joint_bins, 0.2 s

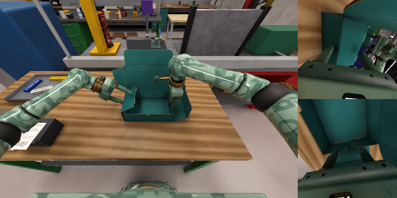R joints 84 29 -79 94 116 -116 12, 501 -119 88, 1 0 -100, 100 1 1, 64. L joints 57 45 -52 94 131 -78 52, 504 123 111, 0 -82 -57, -1 -57 82, 82. Torso joints 322. Base. Head 0 48. Camera 149 1 496, 67 0 -75, 0 -100 0

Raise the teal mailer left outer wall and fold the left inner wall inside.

128 128 128 128 128 128 128 149 137 127 118 130 116 121 144 150 128 128 128 128 128 128
